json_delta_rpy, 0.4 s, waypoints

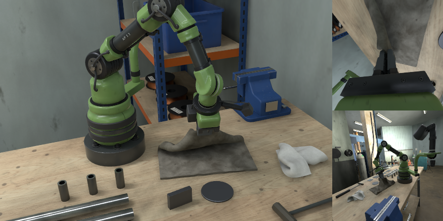R 266 49 102, -23 36 -90, 49 -76 -43, 5. Camera 611 -764 602, -44 78 -45, 88 47 -5

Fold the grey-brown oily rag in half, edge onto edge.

{"arm": {"position": {"x": 23.5, "y": -36.7, "z": -72.3}, "rotation": {"roll": 3.6, "pitch": 2.8, "yaw": 0.1}, "grip": 0.06}}
